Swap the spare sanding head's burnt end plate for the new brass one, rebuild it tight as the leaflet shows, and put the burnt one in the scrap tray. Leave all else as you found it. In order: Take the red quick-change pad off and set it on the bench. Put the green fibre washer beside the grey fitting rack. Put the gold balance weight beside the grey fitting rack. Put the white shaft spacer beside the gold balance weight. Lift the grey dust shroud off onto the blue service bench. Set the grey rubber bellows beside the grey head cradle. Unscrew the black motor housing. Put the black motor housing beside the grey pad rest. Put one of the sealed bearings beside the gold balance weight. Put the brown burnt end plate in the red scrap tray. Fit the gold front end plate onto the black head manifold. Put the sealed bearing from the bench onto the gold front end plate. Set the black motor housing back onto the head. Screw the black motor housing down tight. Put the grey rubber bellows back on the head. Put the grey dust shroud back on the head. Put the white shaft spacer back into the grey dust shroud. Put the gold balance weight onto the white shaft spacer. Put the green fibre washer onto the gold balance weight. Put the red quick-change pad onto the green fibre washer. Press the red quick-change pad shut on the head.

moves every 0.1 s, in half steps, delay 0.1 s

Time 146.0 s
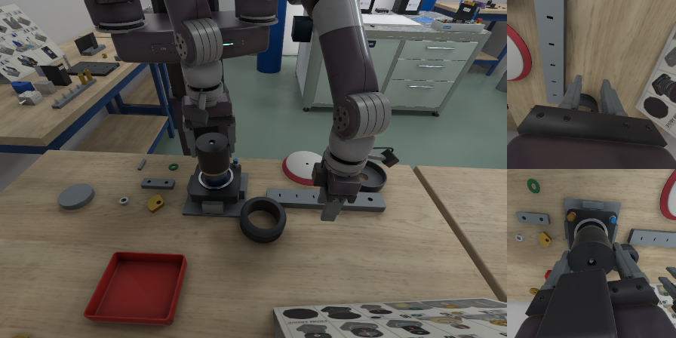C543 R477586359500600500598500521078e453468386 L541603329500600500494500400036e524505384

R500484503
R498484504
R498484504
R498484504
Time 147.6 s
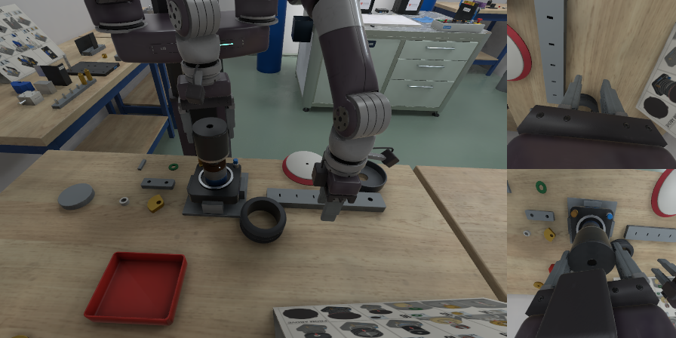C543 R477575358500600500598500521078e450461389 L541603329500600500494500400036e524505384

R498484504
R498484501
R498484501
R498484501
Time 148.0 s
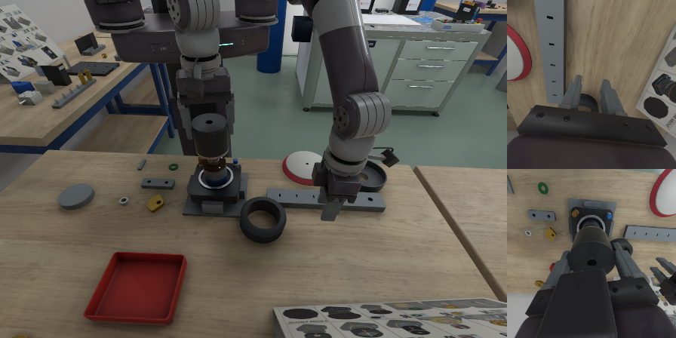C543 R477573359500600500598500521078e449460390 L541603329500600500494500400036e524505384

R498484501
R498484501
R498484501
R498484501
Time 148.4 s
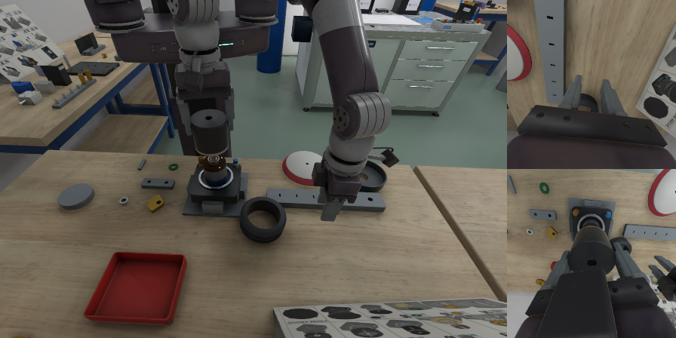C543 R477570358500600500598500521078e448458391 L541603329500600500494500400036e524505384

R498486504
R498486504
R498486504
R500484503
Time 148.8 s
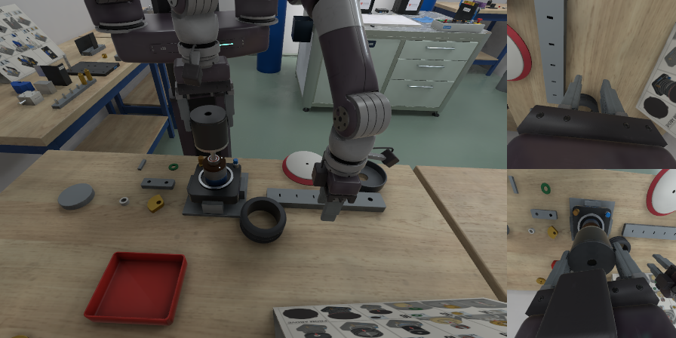C543 R477568359500600500598500521078e447456392 L541603329500600500494500400036e524505384

R500484503
R500484503
R500484503
R498488501
